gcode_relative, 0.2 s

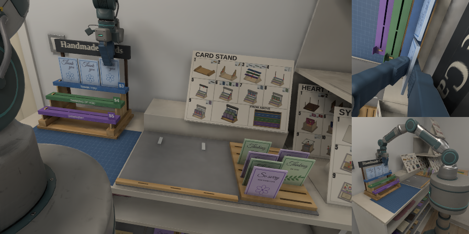R 700 -142 268, 0 -1 -100, 93 -37 0, 3. Base. Camera -216 -193 478, 86 -25 -45, -24 -97 8

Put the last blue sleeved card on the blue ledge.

G91 G1 X-0.2 Y-0.1 Z-3.3 A0.0 B0.0 C0.0 S0.1
